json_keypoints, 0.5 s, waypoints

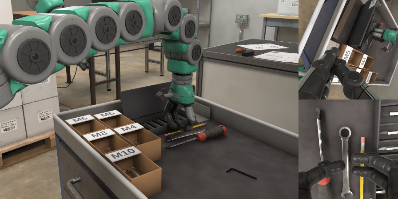R 809 -36 832, 0 0 -100, 2 100 0, 8, tips 0 -13 129, 12 12 131, -12 12 131. L 638 235 1021, 37 -47 -80, 34 -73 59, 0, tips 0 -23 143, 12 -26 158, -12 -24 158. Camera 249 -690 1224, 53 78 -33, 83 -56 0
{"right": {"points": [809.0, -36.0, 951.6, 808.3, -50.2, 831.6, 809.0, -21.7, 831.6], "thumb": [0.0, -13.2, 129.1], "index": [11.5, 12.4, 130.6], "middle": [-11.5, 12.4, 130.6]}, "left": {"points": [593.3, 291.1, 1117.1, 641.5, 227.4, 1027.1, 634.8, 242.0, 1015.3], "thumb": [0.0, -22.6, 142.7], "index": [11.5, -25.9, 157.8], "middle": [-11.5, -23.9, 157.5]}}

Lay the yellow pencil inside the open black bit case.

{"right": {"points": [809.9, -11.9, 943.1, 810.1, -27.2, 823.0, 810.8, 4.2, 823.1], "thumb": [0.0, -16.2, 129.1], "index": [11.5, 14.6, 130.3], "middle": [-11.5, 14.4, 130.6]}, "left": {"points": [593.8, 290.5, 1117.0, 642.0, 226.8, 1027.0, 635.2, 241.4, 1015.2], "thumb": [0.0, -36.7, 132.7], "index": [11.5, -15.0, 156.8], "middle": [-11.5, -11.5, 155.8]}}
